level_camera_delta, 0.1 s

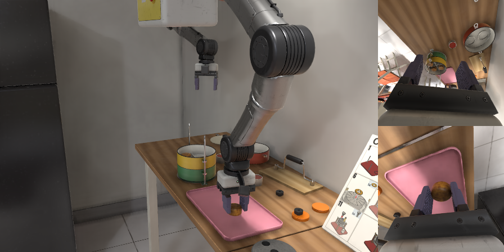R 125 490 891, 0 100 0, -97 0 -25, 39. L 73 259 1533, -3 99 -14, 98 0 -22, 70. Base. Camera 562, 0 27 96, 100 1 0

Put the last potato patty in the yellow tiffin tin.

R497474515500511500497 L500500500 B500500500
